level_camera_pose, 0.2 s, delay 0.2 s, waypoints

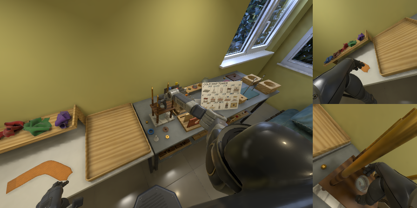R 55 669 637, 7 100 5, -56 0 83, 66, tips 15 6 125, 24 88 126, 6 87 126, -10 41 63, -22 40 57. L -383 609 28, -9 99 10, 67 13 -73, 96, tips 15 12 123, 21 -106 124, 4 -106 125, -13 -107 122, -28 -104 102. Base. Head -26 46. Camera 863, 0 72 70, 100 0 0
R514667409507600505444500583066t500500500i500500500m500500500r500500500l500500500 L404652257491599510567513427096t500500500i500500500m500500500r500500500l500500500 B500500500 E500500

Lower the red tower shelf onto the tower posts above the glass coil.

R514667409508600505444500583066m500501500r500499502l501500502
